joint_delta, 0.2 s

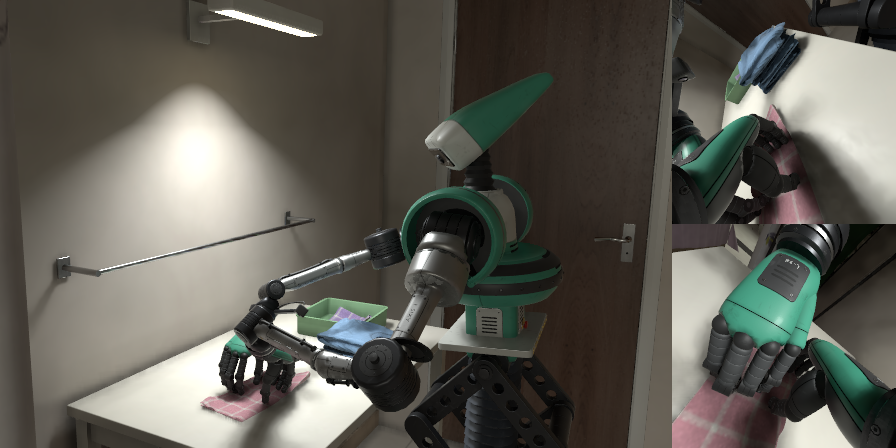R joints 73 -10 -91 44 97 -44 -41, 485 224 837, 1 3 -100, 8 100 3, 47, tips 15 15 124, 21 78 125, 4 78 125, -13 79 122, -27 81 109. L joints 9 48 -13 105 83 -75 -83, 410 231 837, 21 -5 -98, 9 100 -3, 48, tips 15 -15 124, 21 -78 126, 4 -78 125, -12 -78 122, -27 -81 109. Torso joints 295. Base. Camera -242 1321 1414, 42 -90 -15, -91 -42 1

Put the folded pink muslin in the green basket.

R494494501489500502492501t500500500i500500500m500500500r500500500l500500500 L497498498496498504495501t500500500i500500500m500500500r500500500l500500500 B500500500
